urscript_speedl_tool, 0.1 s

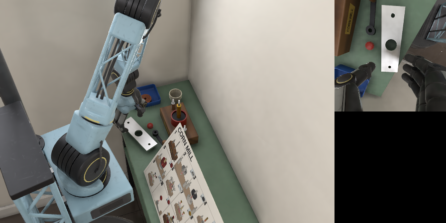R -167 1415 1137, 0 100 1, -77 1 -64, 74, tips 0 -52 176, 30 45 178, 0 45 178, -30 45 178. Camera 1482, 0 77 64, 100 1 0

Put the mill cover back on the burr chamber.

speedl(in_tool([-0.002, 0.001, 0.006, 0.00, 0.00, 0.00]), a=5)
rq_move(143)
set_thumb([0.000, 0.017, 0.000])
set_index([0.000, -0.036, 0.000])
set_middle([0.000, -0.036, 0.000])
set_ring([0.000, -0.036, 0.000])
